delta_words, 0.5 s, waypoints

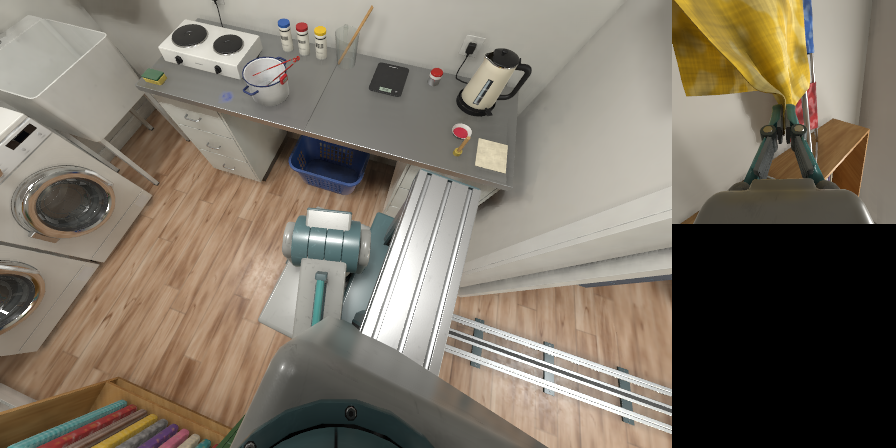R -116 550 -702, -9 -62 -78, 7 -79 61, 2. Base. Camera 825, 0 93 36, 100 0 0

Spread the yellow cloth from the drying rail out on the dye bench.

R left 40 up 60 away 49 tipaway 24 cw 3 tipright 4 close 2 B500500500
